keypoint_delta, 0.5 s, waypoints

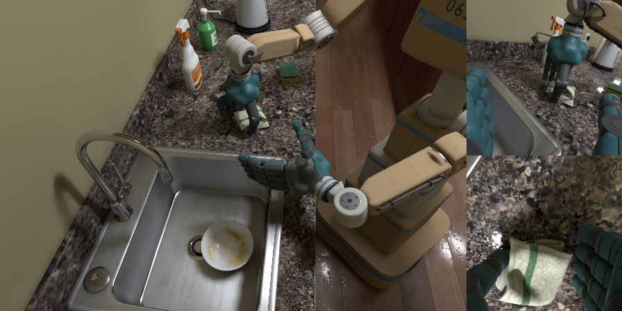R -29 749 802, -4 100 6, -55 -7 83, 98, tips 0 -65 180, 43 59 184, 14 59 184, -14 59 184, -43 59 184. L 65 659 568, -57 11 81, 78 -23 58, 156, tips 0 97 180, 43 -93 183, 14 -93 183, -14 -93 183, -43 -93 183. Camera 1650, -6 77 64, 100 8 0

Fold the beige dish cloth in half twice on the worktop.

R502486494496500505501498498t500502500i500500500m500500500r500500500l500500500 L500500500
